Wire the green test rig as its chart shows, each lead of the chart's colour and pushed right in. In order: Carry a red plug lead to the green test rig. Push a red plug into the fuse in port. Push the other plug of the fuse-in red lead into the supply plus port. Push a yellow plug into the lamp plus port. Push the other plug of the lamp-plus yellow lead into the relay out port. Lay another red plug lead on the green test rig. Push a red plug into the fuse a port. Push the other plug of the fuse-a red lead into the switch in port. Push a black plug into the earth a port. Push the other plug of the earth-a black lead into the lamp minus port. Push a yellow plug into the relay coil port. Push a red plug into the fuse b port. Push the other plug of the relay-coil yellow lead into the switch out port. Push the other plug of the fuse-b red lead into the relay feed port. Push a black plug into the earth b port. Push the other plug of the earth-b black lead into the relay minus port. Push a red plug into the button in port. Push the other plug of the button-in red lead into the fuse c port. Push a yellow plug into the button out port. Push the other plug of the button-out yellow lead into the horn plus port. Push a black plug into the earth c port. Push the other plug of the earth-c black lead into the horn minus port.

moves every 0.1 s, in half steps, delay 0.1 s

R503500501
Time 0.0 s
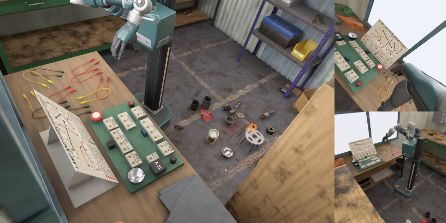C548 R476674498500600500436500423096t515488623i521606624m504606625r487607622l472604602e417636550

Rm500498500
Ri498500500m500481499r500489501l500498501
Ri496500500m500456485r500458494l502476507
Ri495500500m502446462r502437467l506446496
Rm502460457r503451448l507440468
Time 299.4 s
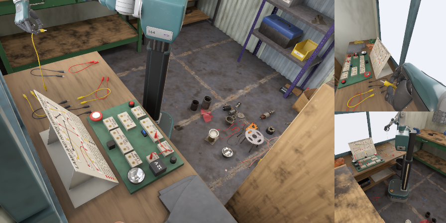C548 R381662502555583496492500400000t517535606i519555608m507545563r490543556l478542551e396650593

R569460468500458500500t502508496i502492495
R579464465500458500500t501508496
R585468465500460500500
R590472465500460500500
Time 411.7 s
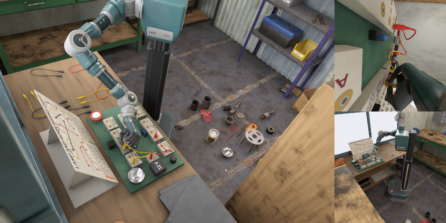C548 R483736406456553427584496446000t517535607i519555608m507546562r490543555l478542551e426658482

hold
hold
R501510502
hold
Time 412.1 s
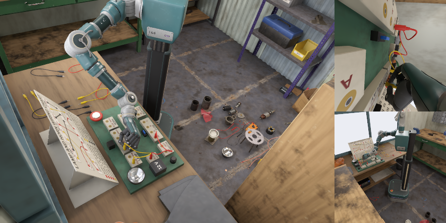C548 R483737406456553427584496446000t517535607i519555608m507546562r490543555l478542551e426659482

hold
R501510502
R501512504
hold
hold
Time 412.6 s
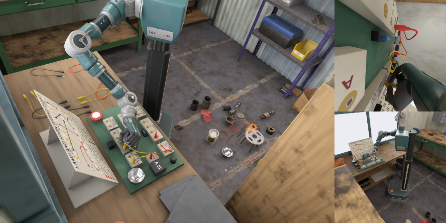C548 R483737406456553427584496446000t517535607i519555608m507546562r490543555l478542551e426659482

hold
hold
R501508502
Rt505517490
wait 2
R501510502
R501512502
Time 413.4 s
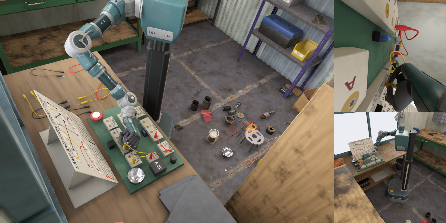C548 R483737406456553427584496446000t517535607i519555608m507546562r490543555l478542551e426660482

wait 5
R501508502
R501506502
R501504502
R500502500
R501500502
R501498502
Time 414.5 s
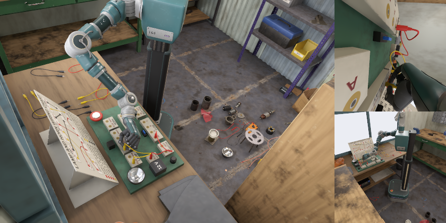C548 R483738406456553428584496446000t517535607i520555608m507546562r490543555l478542551e426660482

hold
hold
Rt505513492i501489494
Rt503508496i500493497
Rt503509495i499492496
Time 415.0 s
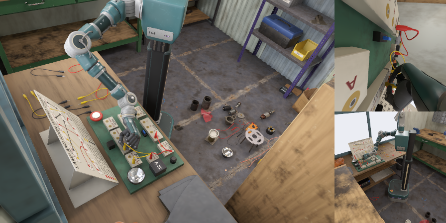C548 R483737406456553428584497446001t518535607i521555608m507546562r490543555l478542551e426659482

Rt499511494i498490494
Rt500509495i502491495
Rt500511494i502490494
R502498499t501513493i503488493
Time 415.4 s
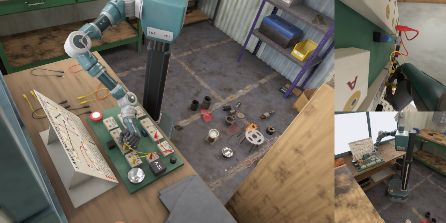C548 R483738406456553428584497446001t518535607i519556608m507546562r490543555l478542551e426659482

R500496500t501514492i502486491
Rt502516491i504485490
Rt502517490i504484489
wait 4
Rt501509495i502492495
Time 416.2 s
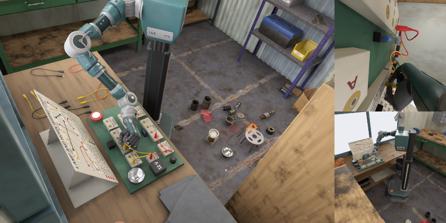C548 R483738406456553428584497446001t518535607i518556609m507546562r490543555l478542551e425659482

R500498500t499500500i500499500e503496497
Rt500499500i500501500
Rt500498500i499502500
Rt500497500i499503500
Rt500497500i500503500
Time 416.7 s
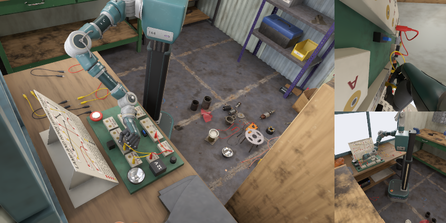C548 R483738406456553428584497446003t518533607i518558609m507546562r490543555l478542551e426659482

Rt500496500i499507499m500499504r500498504l501499503
Rt499499500i499505499m500499506l500499503
R507498508m500500506r500498507l501498506
R513494514i500499500m500500506r500500504l500499503
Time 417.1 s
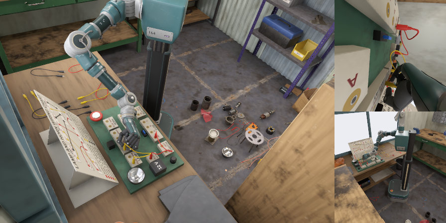C548 R483738406456553428584497446009t518530607i518564608m507545566r490542558l478541553e426659482

R516488522i500499500m500499505r500500504l500500503
R517480524m499499504l500500502
R515476525m499499503r500500502
R514474523m500500502r500499502l501499502
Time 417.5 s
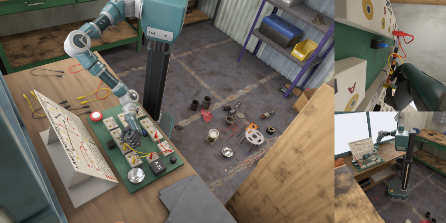C548 R485735410456553428584497446008t517531607i518563608m506544572r490541564l478540557e425658482

R513468521e497480497
R511462520
R510458516
R509456514
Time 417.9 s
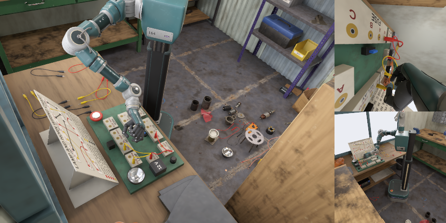C548 R488729414456553428584496446007t517531607i518563608m506544574r490540566l479539559e424654482

R510450511e496466499
R510444509
R507450508
R504462505
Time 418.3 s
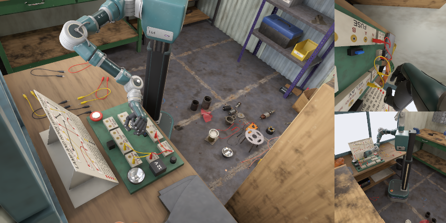C548 R489718416456553427584496446007t517531607i518563608m506544574r490540566l479539559e422646482

R503478503
R503490501
hold
hold
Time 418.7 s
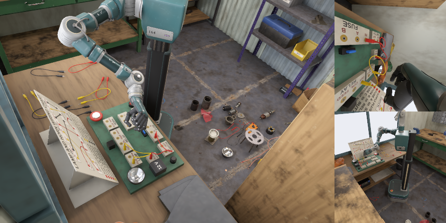C548 R489714417456553428584497446007t517531607i518563608m506544574r490540566l479539559e422645483

R495496510504500499500e493490504
R488494521509498495500
R477488533514498493500
R471486544522496490500
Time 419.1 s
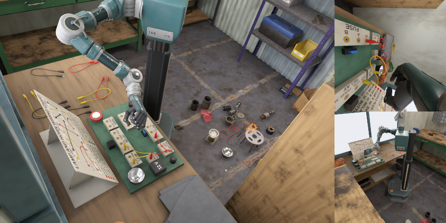C548 R488713419458557430585497447007t517531607i518563608m506544574r490540566l479539559e420643484

R463488553525496487500e447456548
R459492558529496486500
R454494564529496486500
R452494565529496486500e434478579
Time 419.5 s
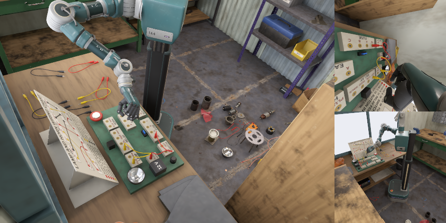C548 R480712430465572440586499449007t517531607i518563608m506544574r490540566l479539559e409635493

R453498567529498486500e437488583
R454496564528500484500e446494584
R454500569528502484500e450498589
R451504572528504484500e453506596
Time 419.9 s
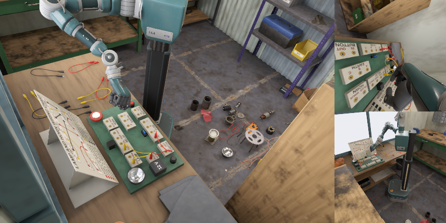C548 R469712446476587458586499450007t517531607i518563608m506544574r490540566l479539559e395632514

R449506574528506484500e458512599
R451508572528506482500e465518601
R452512569528506484500e471526601
R452518571528506484500e479534600
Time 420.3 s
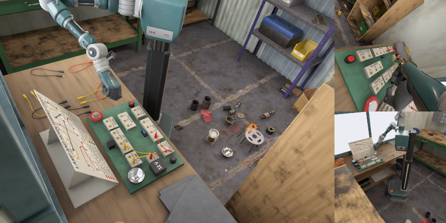C548 R459713460485595474584499446007t517531607i518563608m506544574r490540566l479539559e389634530

R453516573528506484500
R456510574526506483500
R459510579520506485500
R459510586514508487500
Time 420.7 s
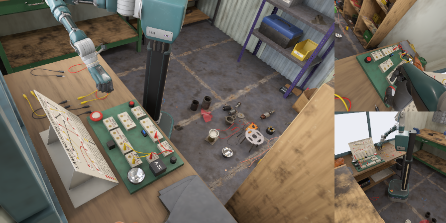C548 R450716476496600492582499443007t517531607i518563608m506544574r490540566l479539559e385639550

R456512595513510489500
R455512598513510489500
R458510599513510489500
R460508598513510489500
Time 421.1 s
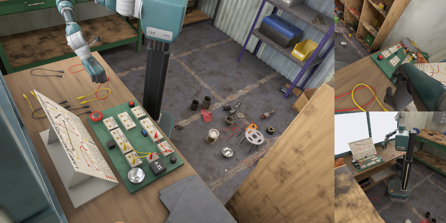C548 R441719495504600501578497437007t517531607i518563608m506544574r490540566l479539559e389645576

R460508605511510490500
R456510608511510490500
R455512608513512487500e573502604
R456514606513510487500
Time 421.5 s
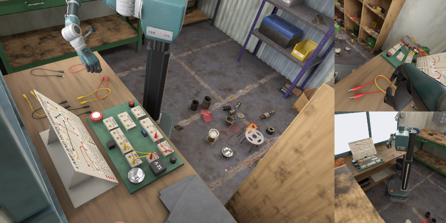C548 R432721517513599508572496431007t517531607i518563608m506544574r490540566l479539559e401646601

R458512605513510489500e569498572
R459512603513510489500
R461516598513510489500
R465518590513510489500
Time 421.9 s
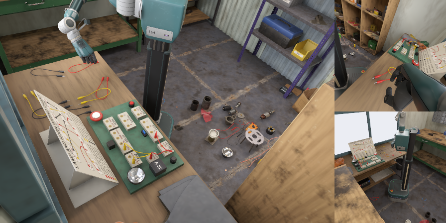C548 R424723539522597514566495425007t517531607i518563608m506544574r490540566l479539559e416646617

R469520582515510489500
R471520577513510487500e506474506
R474520572513510487500
R478522565513510489500
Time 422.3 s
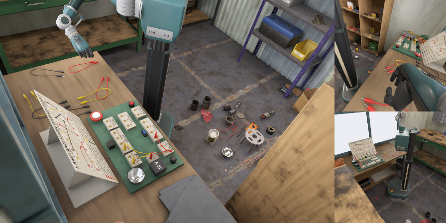C548 R418727557532593519560496420007t517531607i518563608m506544574r490540566l479539559e422642622

R483524550513510489500
R486526541513510489500
R492528526513510489500
R494532515511508490500
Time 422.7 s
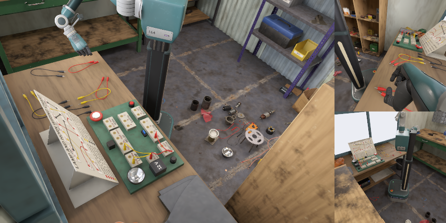C548 R414732568541588525554498416007t517531607i518563608m506544574r490540566l479539559e421641622

R499546504506506494500
R501560497
R501556496
R499540496
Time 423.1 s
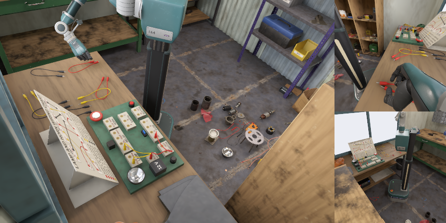C548 R414743569546585526550499414007t517531607i518563608m506544574r490540566l479539559e417648618

R499522498
hold
hold
hold
hold
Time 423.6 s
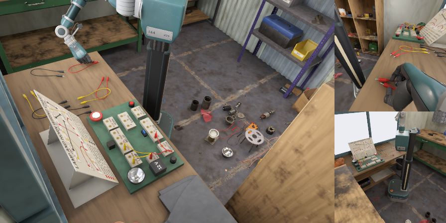C548 R414746569546585526550500414007t517531607i518563608m506544574r490540566l479539559e416650617

hold
hold
hold
R501500496
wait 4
R504502499500502500500
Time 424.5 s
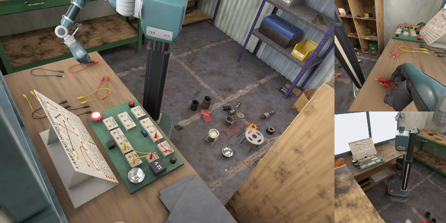C548 R413746568546585526550500414007t517531607i518563608m506544574r490540566l479539559e416650617

R506506500502504499500
R506508500502506499500
R506508498500506500500
R504508499500506500500
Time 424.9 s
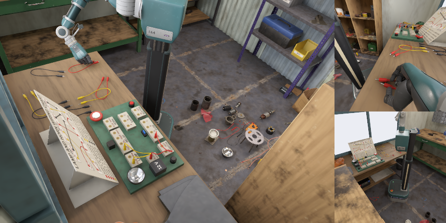C548 R414748569547585525547500412007t517531607i518563608m506544574r490540566l479539559e417651617

R501510497
R501510497
R503510497
R503508497
